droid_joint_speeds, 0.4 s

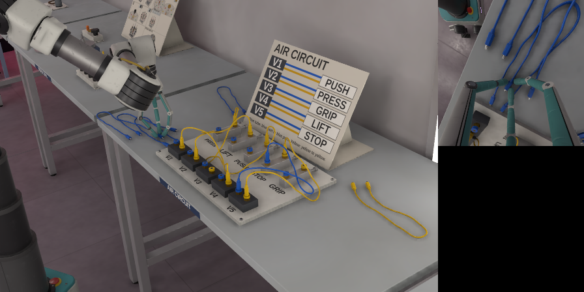R joints 19 53 -42 115 49 -98 73, 424 -350 9, -7 -12 -99, 88 -47 0, 16, tips 0 -15 200, 13 7 199, -12 7 200. Torso joints 520. Base. Camera -1042 -1351 902, 78 41 -48, 43 -90 -7

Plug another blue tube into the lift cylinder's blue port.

[0.00, -0.01, -0.01, -0.03, -0.01, 0.02, -0.01, 0.91, 0.000, 0.000, 0.000, 0.000, 0.000, 0.000, 0.000, 0.000, 0.000, 0.000, 0.000, 0.000, 0.000]
